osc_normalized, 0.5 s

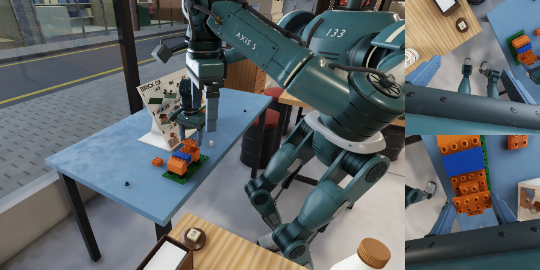R 476 -135 104, -1 0 -100, 70 -71 -1, 63. L 511 169 360, 0 0 -100, 0 -100 0, 110. Base. Camera 634 619 575, -23 -84 -50, -97 26 0

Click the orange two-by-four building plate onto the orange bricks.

[0.000, 0.000, 0.004, 0.000, 0.000, 0.000, 0.04, 0.000, 0.000, 0.000, 0.000, 0.000, 0.000, -1.00, 0.000, 0.000, 0.000]
